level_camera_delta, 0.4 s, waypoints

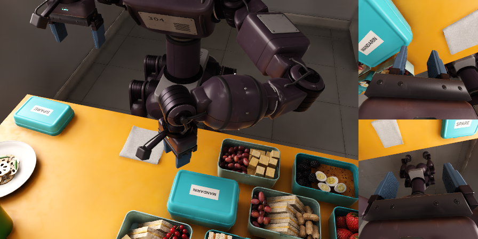R -245 420 667, 0 100 0, -97 0 26, 94. L -6 633 468, -1 100 1, -53 -1 85, 44. Camera 754, 0 73 68, 100 0 0

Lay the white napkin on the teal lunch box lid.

R500502499500500500500 L450506563500557500500
